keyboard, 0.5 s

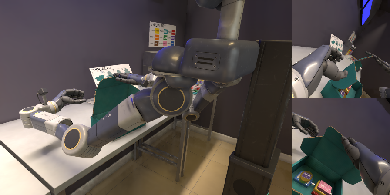R -94 267 907, -49 81 32, -69 -58 43, 31, tips 56 104 74, 27 145 94, 5 154 101, -17 146 96, -40 126 80. L -296 284 840, 87 12 49, 43 32 -84, 39, tips 15 -20 124, 21 -74 125, 4 -74 125, -12 -74 122, -27 -76 109. Base. Camera 1368, 1 31 95, 100 -4 0

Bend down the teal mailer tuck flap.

R> d6 f9 s6 x2 index 0 -1 2 ring 0 0 1 little 0 -1 3
